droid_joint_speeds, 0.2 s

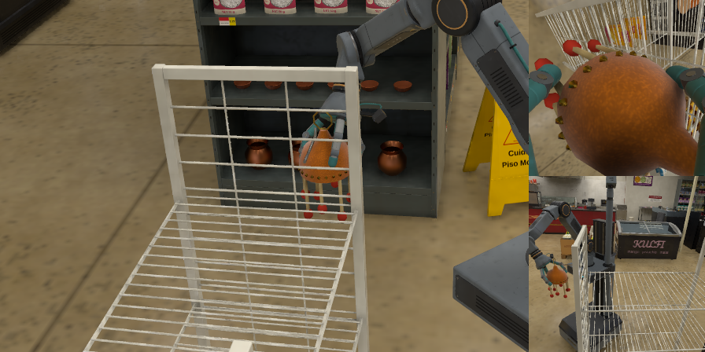R joints -14 34 92 14 85 -116, 493 264 1, -30 54 -79, 13 84 52, 111, tips 0 -68 147, 54 29 147, -54 28 148. Torso joints 530. Camera -867 1144 909, 77 -41 -50, -51 -85 -9

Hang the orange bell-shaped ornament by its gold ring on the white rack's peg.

[-0.01, 0.00, 0.02, 0.01, -0.02, 0.00, 0.33, 0.000, 0.000, 0.000, 0.000, 0.000, 0.000, 0.000, 0.000, 0.000, 0.000]
